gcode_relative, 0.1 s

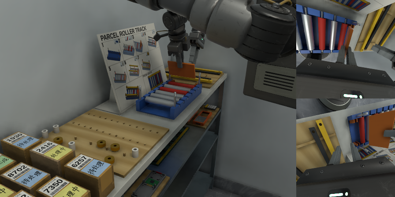R 555 -168 945, -12 40 -91, -26 87 42, 30. L 508 -18 964, 10 -34 -93, 27 -89 36, 7. Camera -162 825 1247, 66 -64 -38, -70 -72 0

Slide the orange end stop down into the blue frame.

T1 G91 G1 X14.0 Y-23.4 Z-7.8 A-2.5 B-1.2 C0.0 S30.3
T2 G91 G1 X2.4 Y-10.9 Z-4.1 A2.9 B1.1 C0.0 S0.1
